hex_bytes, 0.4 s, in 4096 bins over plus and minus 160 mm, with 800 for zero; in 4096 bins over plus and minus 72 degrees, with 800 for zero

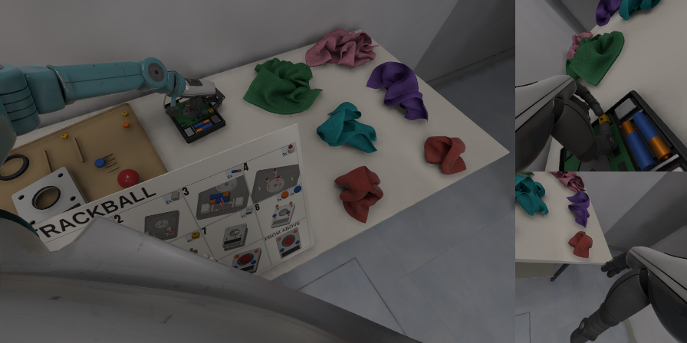R 499 380 105, 0 100 0, 34 0 94, 96, tips 15 -12 123, 21 106 124, 4 106 125. L -143 555 535, 9 99 7, -81 12 -58, 7, tips 18 -31 107, 19 -61 108, 7 -45 64. Base. Head 20 60. Camera 569, 0 87 50, 100 0 0

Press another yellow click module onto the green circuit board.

8008008008008008000008008008008008008008008008007F48137C98007FE7F2EA37FF7F47EF800800800800800800800800800800800
